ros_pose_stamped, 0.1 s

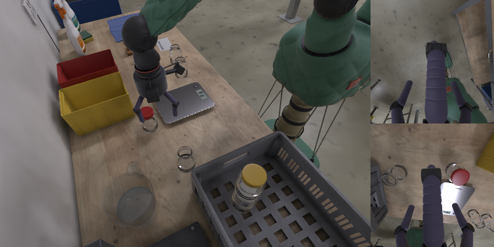R 55 -819 1056, 1 0 -100, -71 -71 -1, 102. L 555 -105 1168, 0 0 -100, 0 -100 0, 102. Camera 489 -896 1520, -59 22 -78, 42 91 -6
right_pose: {position: {x: 0.0551, y: -0.8189, z: 1.0561}, orientation: {x: -0.924, y: 0.382, z: -0.004, w: 0.001}}
right_gripper: {position: 0.1020}
left_pose: {position: {x: 0.5548, y: -0.1054, z: 1.1677}, orientation: {x: -1.000, y: 0.000, z: 0.001, w: 0.001}}
left_gripper: {position: 0.1020}

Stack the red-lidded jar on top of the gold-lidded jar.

right_pose: {position: {x: -0.0087, y: -0.8428, z: 1.0322}, orientation: {x: -0.924, y: 0.382, z: -0.003, w: -0.001}}
left_pose: {position: {x: 0.5548, y: -0.1056, z: 1.1677}, orientation: {x: -1.000, y: 0.000, z: 0.001, w: 0.001}}
